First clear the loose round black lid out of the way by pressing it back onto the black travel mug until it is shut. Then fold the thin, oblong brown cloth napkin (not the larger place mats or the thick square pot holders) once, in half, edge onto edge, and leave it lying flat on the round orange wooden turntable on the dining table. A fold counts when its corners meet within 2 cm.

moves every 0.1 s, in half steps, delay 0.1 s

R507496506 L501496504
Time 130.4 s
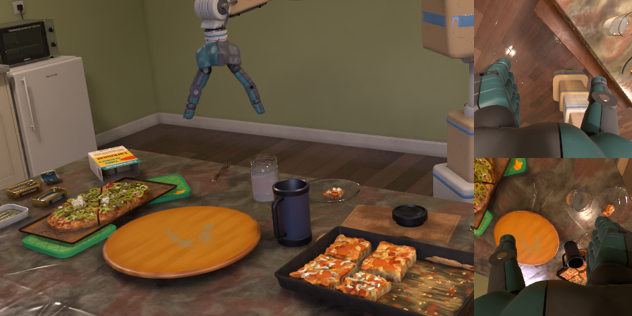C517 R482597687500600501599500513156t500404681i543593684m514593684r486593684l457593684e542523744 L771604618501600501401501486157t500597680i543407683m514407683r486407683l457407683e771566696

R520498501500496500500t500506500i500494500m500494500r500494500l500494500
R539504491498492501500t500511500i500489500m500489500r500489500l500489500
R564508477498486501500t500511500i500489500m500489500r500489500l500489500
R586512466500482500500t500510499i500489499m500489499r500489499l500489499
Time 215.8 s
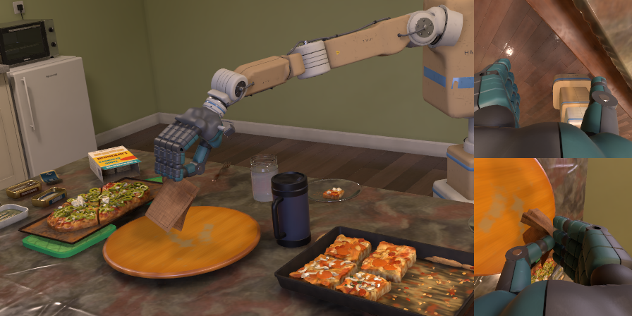C517 R450623639443570457444429458000t500491677i543510682m514510682r486510682l457510682e546577728 L771653618501600502401501487157t500597680i543407683m514407683r486407683l457407683e771613695

R551484542515510468500
R560484547513516463500
R568486553514520458500
R571486556514526458500
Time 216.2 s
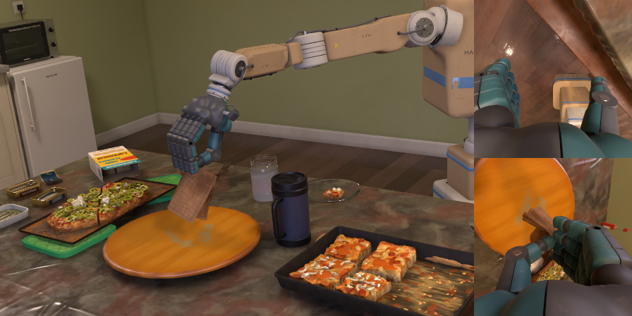C517 R462622648460587471423451459000t500491677i543510682m514510682r486510682l457510682e546570728 L771653618501600502401501487157t500597680i543407683m514407683r486407683l457407683e771613695

R573488555512534459500
R571490554510540460500
R568492553509546462500
R559492546507552469500
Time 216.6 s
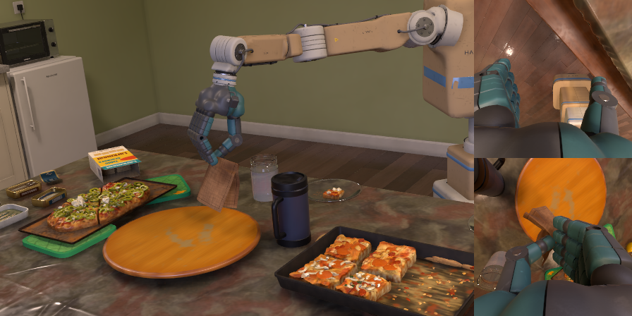C517 R477620658481597486404478482000t500491677i543510682m514510682r486510682l457510682e546566729 L771653618501600502401501487157t500597680i543407683m514407683r486407683l457407683e771613695

R547492537505556474500
R532494526502558482500
R521496515497562488500
R514496509494564491500
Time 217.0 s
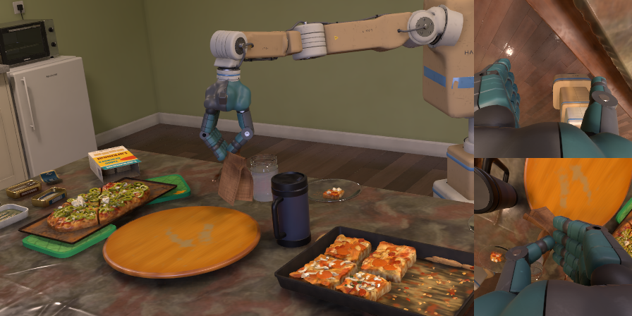C517 R483620662490599493403492524000t500491677i543510682m514510682r486510682l457510682e546565728 L771653618501600502401501487157t500597680i543407683m514407683r486407683l457407683e771613695

R509494507493566494500
R507494508493568494500
R509496507493568494500
R509496507494568496500
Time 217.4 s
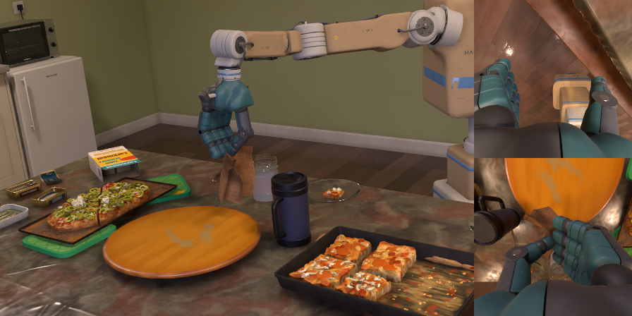C517 R484619662491599493428498569000t500491677i543510682m514510682r486510682l457510682e546565728 L771653618500600502401501487157t500597680i543407683m514407683r486407683l457407683e771613695

R507496506494570496500
R507496506491570495500
R509498505491568495500
R507496508494568496500
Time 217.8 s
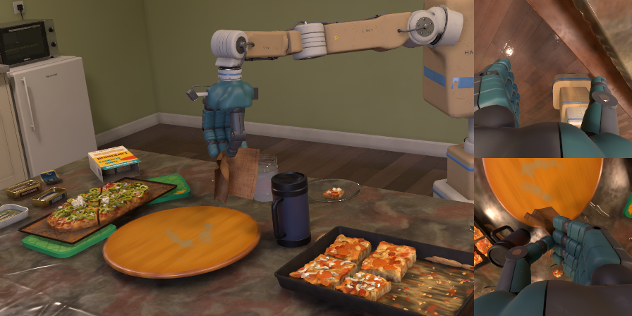C517 R484619662491599493472504596000t500491677i543510682m514510682r486510682l457510682e546565729 L771653618500600502401501487157t500597680i543407683m514407683r486407683l457407683e771613695

R507496506494566496500
R506498504492564497500
R501498502491562499500
R489498494486560503500
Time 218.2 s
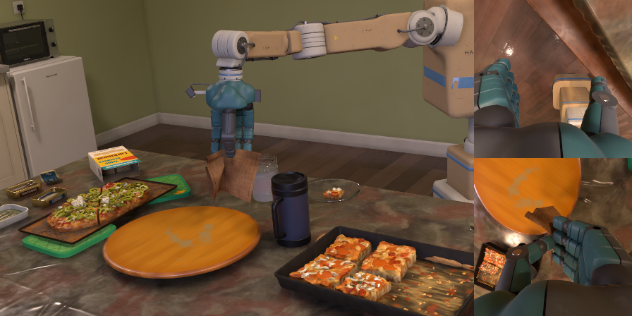C517 R484620662490599493515509598000t500491677i543510682m514510682r486510682l457510682e546565729 L771653618500600502401501487157t500597680i543407683m514407683r486407683l457407683e771613695

R476500484481556507500
R463500476475552514500
R453500467471548518500
R445500464468542521500
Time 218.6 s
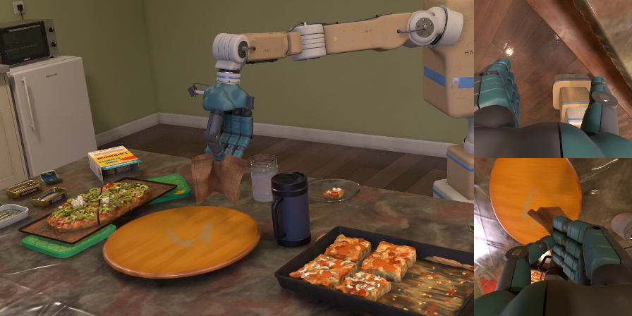C517 R477620656478596484553525581000t500491677i543510682m514510682r486510682l457510682e545566729 L771653618500600502401501487157t500597680i543407683m514407683r486407683l457407683e771613695

R441502459466536524500
R441502459465528527500
R443502458463522527500
R447502463465516527500
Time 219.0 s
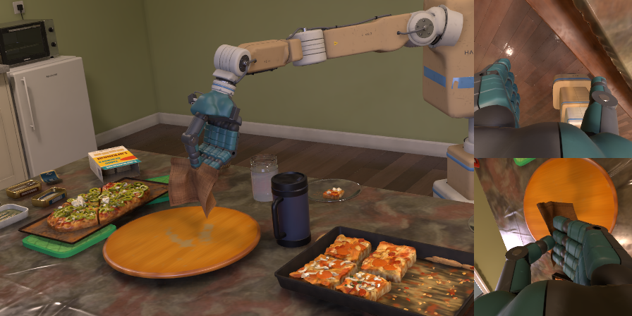C517 R463621646457585470564552556000t500491677i543511682m514511682r486511682l457510682e545570730 L771653618500600502401501487157t500597680i543407683m514407683r486407683l457407683e771613695

R453502469470512527500
R463504476476506527500
R474506482482502524500
R486506491488500518500
